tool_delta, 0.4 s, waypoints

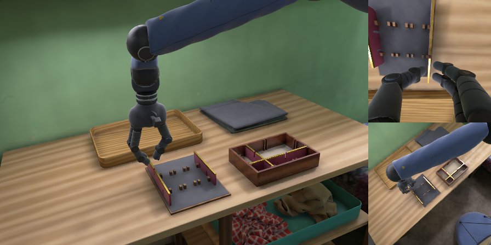R -135 494 829, -5 100 -1, -92 -5 -38, 14, tips 0 -19 176, 15 17 178, -15 17 178. Camera 579, -3 43 90, 100 6 0

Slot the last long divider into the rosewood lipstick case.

R500498530500500500491t500505500i500494500m500495500
